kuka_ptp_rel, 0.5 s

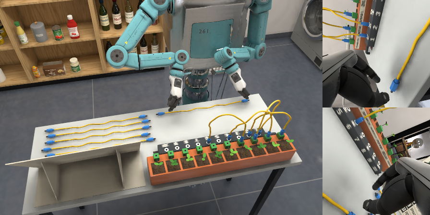R joints 49 50 -89 138 -1 -110 80, 356 -250 77, 8 -39 -92, 99 -10 13, 15, tips 15 26 125, 15 68 125, 6 44 74. L joints 9 11 -58 121 -46 -109 28, 329 137 49, 4 57 -82, -100 2 -3, 15, tips 15 -26 124, 15 -67 126, 6 -44 74. Torso joints 333. Base. Camera 1208 -446 987, -68 12 -72, 19 98 -1

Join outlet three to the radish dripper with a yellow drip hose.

R: PTP_REL {A1 0.87, A2 1.58, A3 -6.48, A4 -1.46, A5 -1.51, A6 -0.15, A7 -6.80}
R: GRIP(14.6)
L: PTP_REL {A1 0.02, A2 0.00, A3 0.00, A4 0.05, A5 0.00, A6 -0.04, A7 -0.04}
L: GRIP(14.7)
